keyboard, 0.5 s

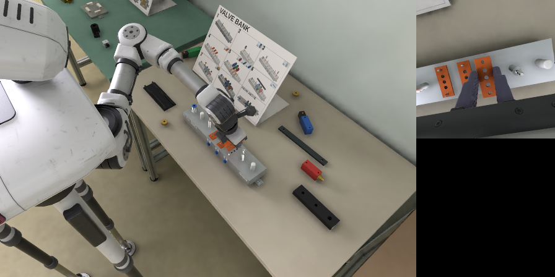R 90 848 615, 25 95 19, 61 0 -79, 25. Base. Camera 937, 0 80 60, 100 0 0

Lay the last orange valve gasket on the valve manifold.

> d3 f12 s4 x25
